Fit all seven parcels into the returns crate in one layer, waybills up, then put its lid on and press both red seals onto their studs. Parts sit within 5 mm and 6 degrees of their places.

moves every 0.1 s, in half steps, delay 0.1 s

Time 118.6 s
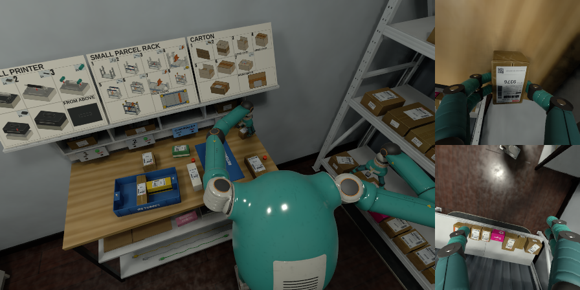C547 R676749410500600500442500582126t500425646i512574647m488574647e686694336 L537757516507598519442488581047t500533646i512468647m488469647e489697445

Lt500471490i500522494m500522494
Lt500473490i500522494
Lt500472490i500523494m500523494
Li500523493
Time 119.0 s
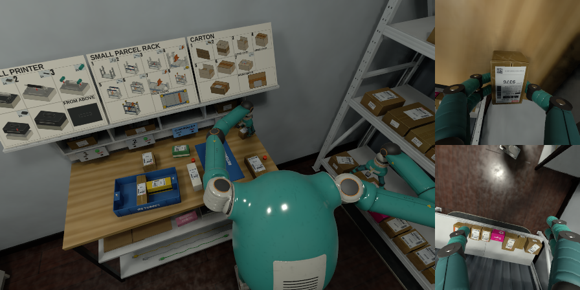C547 R676749410500600500442500582126t500425646i512574647m488574647e686694336 L537757516507598519442488581043t500530645i512470646m488470646e489697445

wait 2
L501492496
L501484492
L505476485
L511476474
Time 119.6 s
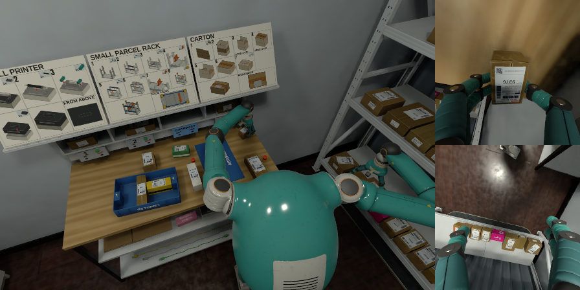C547 R676749410500600500442500582126t500425646i512574647m488574647e686694336 L537756515507598519442488581043t500530645i512469646m488470646e488697445

L516476458
L517476444
L511476439500502500500
L503478440500504500500
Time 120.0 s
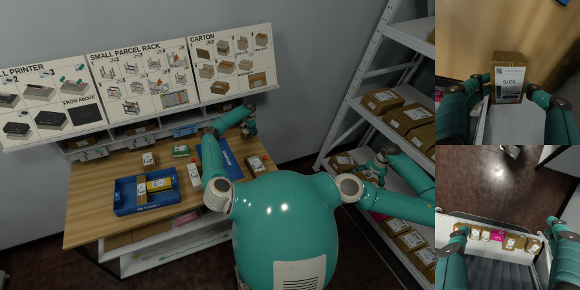C547 R676749410500600500442500582126t500425646i512574647m488574647e686694336 L540751507507598520442488581043t500530645i512469646m488470646e481694444

L493476442498506500500
L484472442498508500500
L482470442498508500500
L482472442498508500500
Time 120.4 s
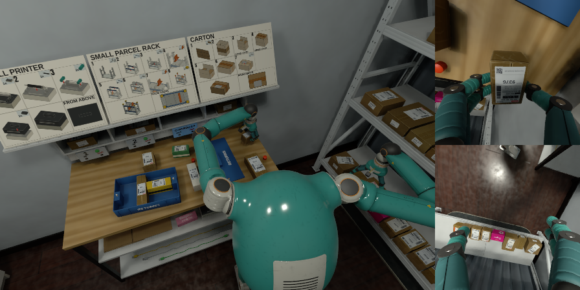C547 R676749410500600500442500582126t500425646i512574647m488574647e686694336 L539745494508598520445488583043t500530645i512469646m488470646e471692442

L478474445498508500500
L471478448498508500500
L461484456498506502500e449484478
L452488463500506502500
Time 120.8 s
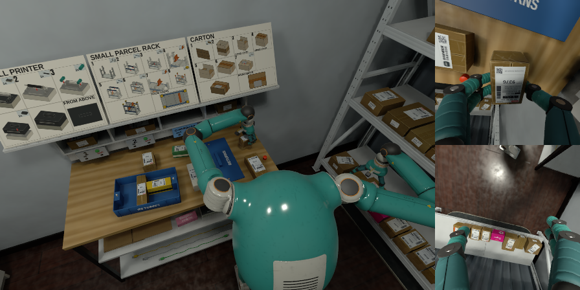C547 R676749410500600500442500582126t500425646i512574647m488574647e686694336 L534740482509598519450488586043t500530645i512469646m488470646e461690439

L447490466500506500500
L444492463498504500500
L442492463498504500500
L442492463498506500500
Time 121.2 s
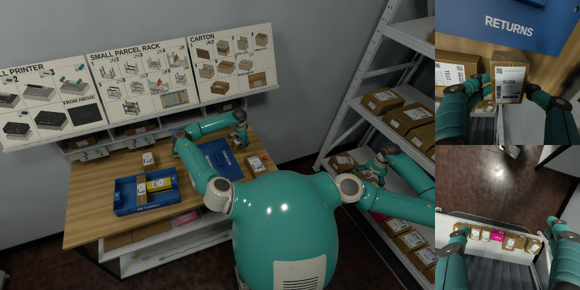C547 R676749410500600500442500582126t500425646i512574647m488574647e686694336 L522738474509598519454488588043t500530645i512470646m488470646e449687433

L441492465
L441492467500504502500
L443490467500506502500
L445490467498506500500
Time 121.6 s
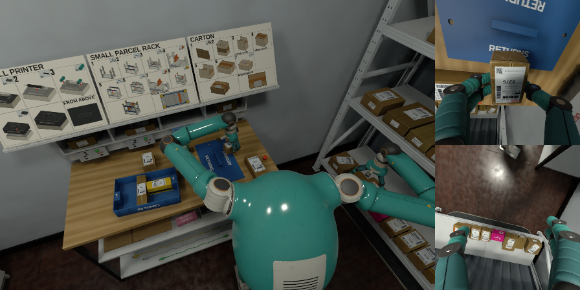C547 R676749410500600500442500582126t500425646i512574647m488574647e686694336 L510736467510598518457488589043t500530645i512470646m488470646e437686424

L443490465498504500500
L444492463500504502500
L444492463500506502500
L441494465498506500500e460476433
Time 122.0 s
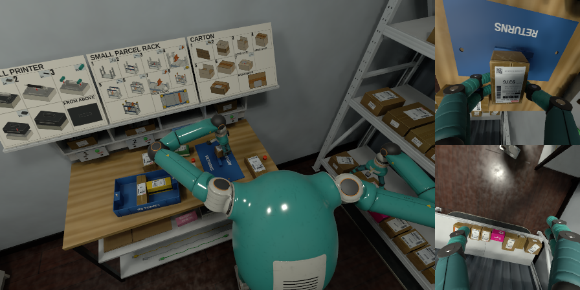C547 R676749410500600500442500582126t500425646i512574647m488574647e686694336 L498734459510598517460488591043t500530645i512470646m488470646e427683412

L441494465498504500500e464472430
L441492465500504500500
L441492467500506500500
L441496469
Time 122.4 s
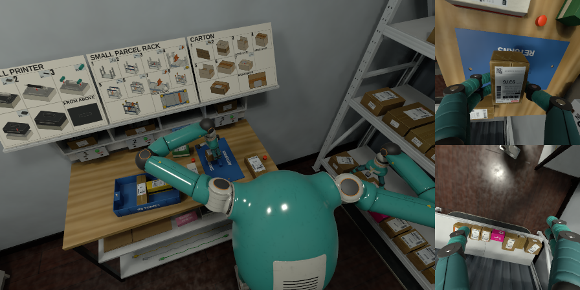C547 R676749410500600500442500582126t500425646i512574647m488574647e686694336 L485732452511598517464488592043t500530645i512470646m488470646e419678398

L440496473498504500500
L438494472498504500500
L440494473500504502500
L440496473500504502500
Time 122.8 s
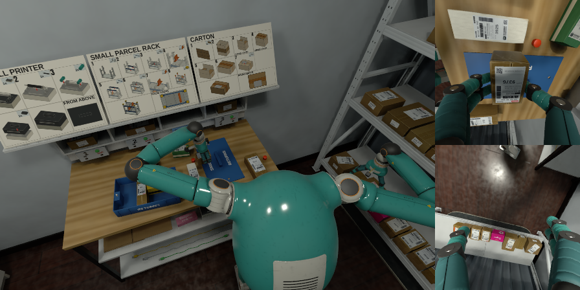C547 R676749410500600500442500582126t500425646i512574647m488574647e686694336 L472731446512598516467489594043t500530645i512470646m488470646e414672382

L440498471500506500500
L439498468
L439496468500504500500
L438496470500504500500
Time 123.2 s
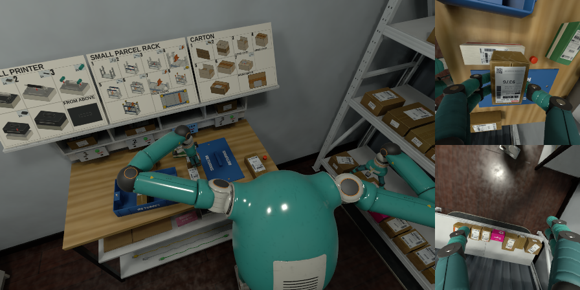C547 R676749410500600500442500582126t500425646i512574647m488574647e686694336 L459731439512598515470489595043t500530645i512470646m488470646e414665366

L440496471500504500500
L440496471500504502500e513484450
L438496470500504502500
L438496472500504500500
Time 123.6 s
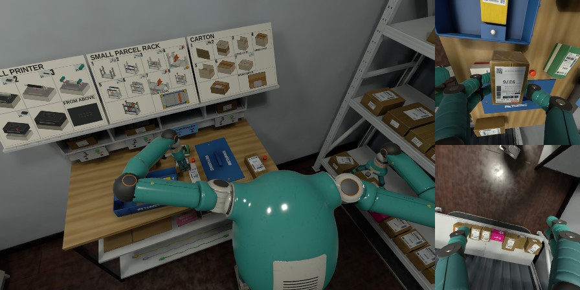C547 R676749410500600500442500582126t500425646i512574647m488574647e686694336 L446730433512598515473489596043t500530645i512470646m488470646e417660354

L440496471500504500500
L440498471498504500500
L440498473
L438498474
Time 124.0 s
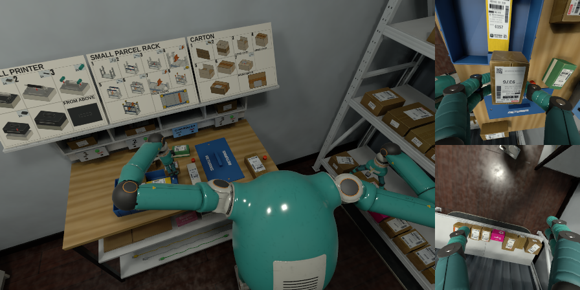C547 R676749410500600500442500582126t500425646i512574647m488574647e686694336 L433729427513598515476489596043t500530645i512470646m488470646e420657346

L440498475e506498477
L440500475e504502478
L438502474
L438502472500500502500
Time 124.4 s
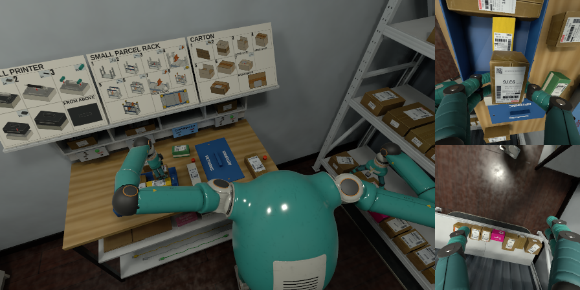C547 R676749410500600500442500582126t500425646i512574647m488574647e686694336 L420729422513598514476489597043t500530645i512470646m488470646e422656341

L436502472
L438502474
L438500474
L438496472
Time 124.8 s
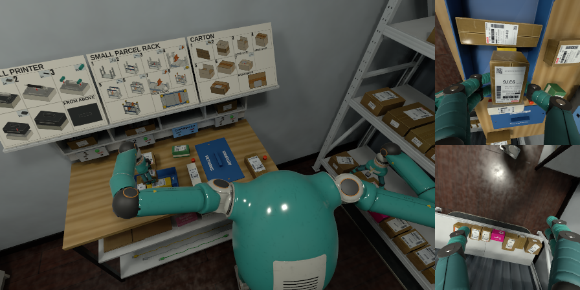C547 R676749410500600500442500582126t500425646i512574647m488574647e686694336 L406730416513598514476489597043t500530645i512470646m488470646e422656339

L438498472t500473491m500524493
L436500472e494512499
L436500472
L438500474
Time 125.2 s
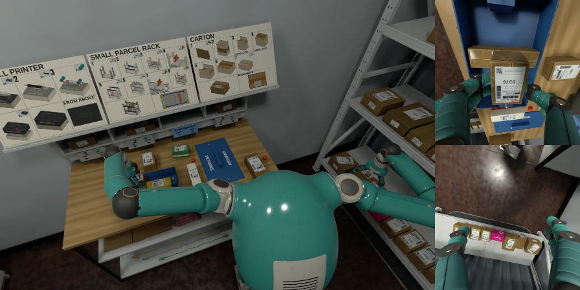C547 R676749410500600500442500582126t500425646i512574647m488574647e686694336 L392730410513598514476489597043t500530645i512470646m488470646e422657339

L442502475
L447506478
L464518485
L481528494
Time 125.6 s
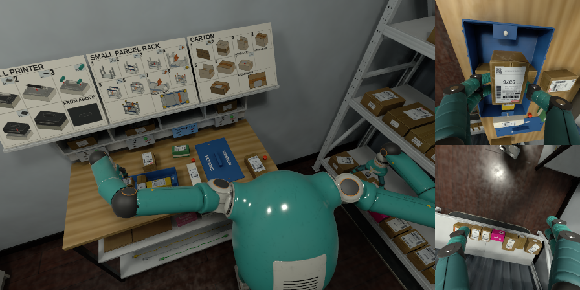C547 R676749410500600500442500582126t500425646i512574647m488574647e686694336 L380730405513598514476489597043t500530645i512470646m488470646e420659341

L492528499
L498522502
L500512502
hold
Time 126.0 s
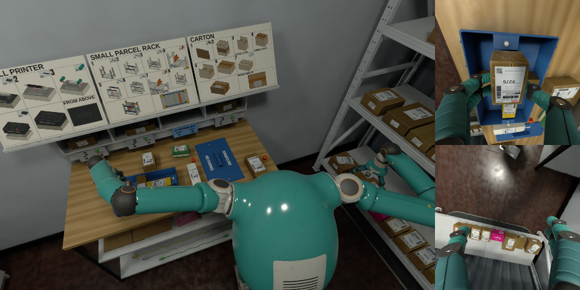C547 R676749410500600500442500582126t500425646i512574647m488574647e686694336 L377736404513598514476489597043t500530645i512470646m488470646e419660343

hold
hold
L502500498
hold
L504504501
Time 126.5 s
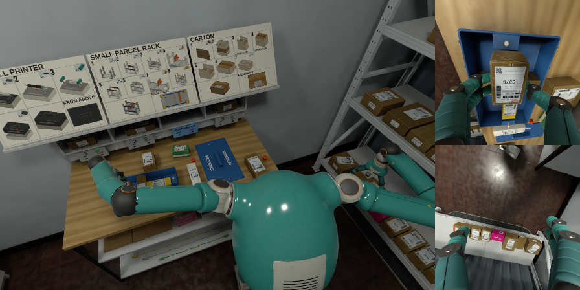C547 R676749410500600500442500582126t500425646i512574647m488574647e686694336 L377736404512598514476489597043t500530645i512470646m488470646e419660343

L506506501
L506508501
L504508501
L504510501
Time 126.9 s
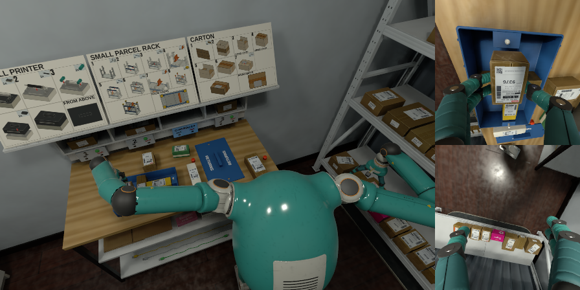C547 R676749410500600500442500582126t500425646i512574647m488574647e686694336 L378738404512598514476489597043t500530645i512470646m488470646e419660343

L502510500
L502510500
L500512500
L500512500
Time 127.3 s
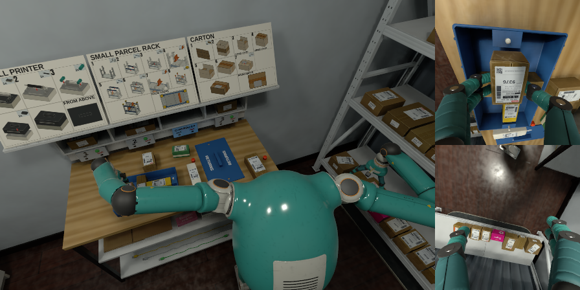C547 R676749410500600500442500582126t500425646i512574647m488574647e686694336 L379740405513598514476489597043t500530645i512470646m488470646e419660343

L498510500
L500510500
L500512498
L500512498
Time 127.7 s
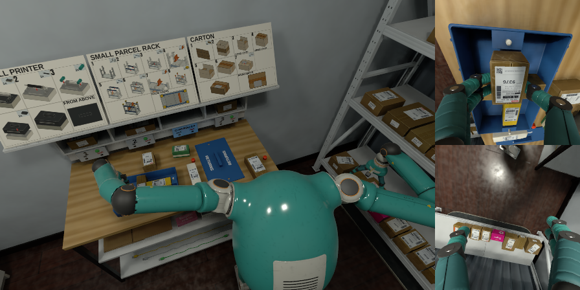C547 R676749410500600500442500582126t500425646i512574647m488574647e686694336 L379743405512598514476489597043t500530645i512470646m488470646e419660344

L500512500
L500510500
L500510500
L500510502
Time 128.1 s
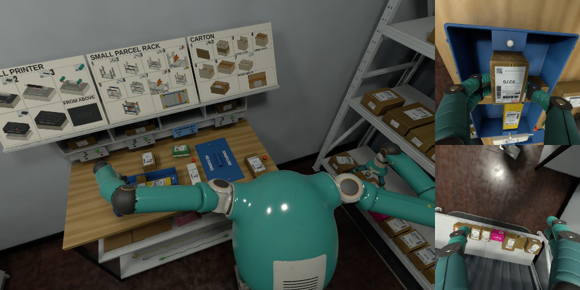C547 R676749410500600500442500582126t500425646i512574647m488574647e686694336 L378745404512598514476489597043t500530645i512470646m488470646e418661345

L500512502
L500512500
L500510498
L500510498
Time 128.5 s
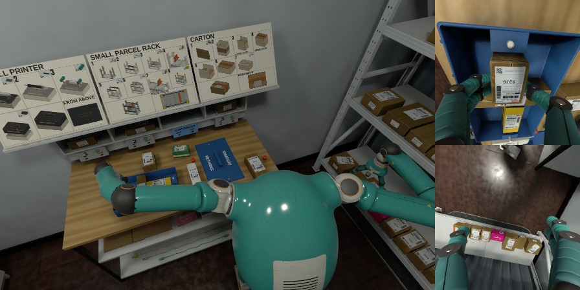C547 R676749410500600500442500582126t500425646i512574647m488574647e686694336 L378748405513598514476489597043t500530645i512470646m488470646e418661346

L500510500
L500510500e496510501
L500510500
L500510500
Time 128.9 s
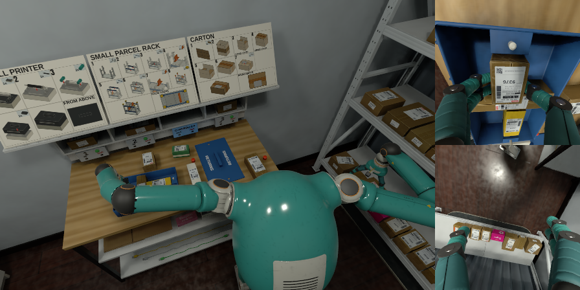C547 R676749410500600500442500582126t500425646i512574647m488574647e686694336 L379750404513598514476489597043t500530645i512470646m488470646e417662346

L500512498
L502514498
L502512500
L500512500
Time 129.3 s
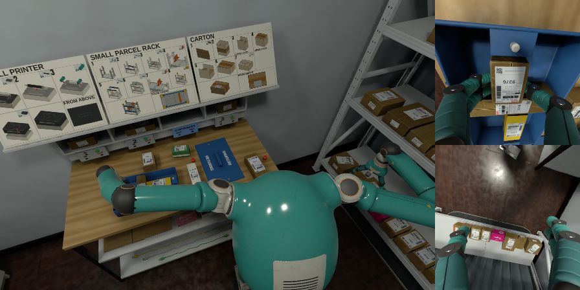C547 R676749410500600500442500582126t500425646i512574647m488574647e686694336 L379753404513598514476489597043t500530645i512470646m488470646e417663346

L498510500
L500510500
L500508500
L500506500
